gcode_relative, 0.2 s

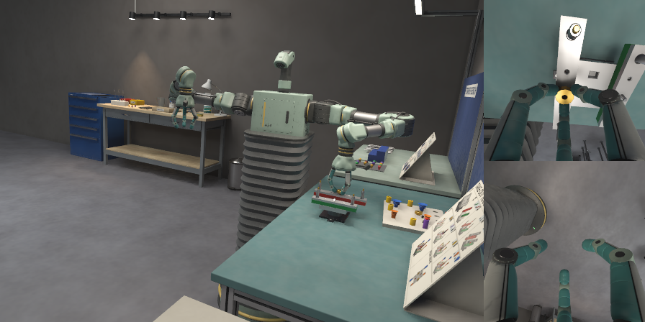R 284 -420 270, 0 0 -100, 1 -100 0, 63, tips 0 -39 147, 34 20 147, -34 20 147. L 352 365 96, 0 0 -100, 86 50 0, 24, tips 0 20 146, 17 -9 146, -17 -10 146. Base. Camera 1818 453 513, -92 -33 -23, -36 93 7

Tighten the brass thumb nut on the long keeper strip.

T1 G91 G1 X0.0 Y0.0 Z0.0 A0.0 B0.0 C0.0 S62.3
T2 G91 G1 X0.1 Y0.3 Z-0.1 A0.0 B0.0 C-23.5 S8.9
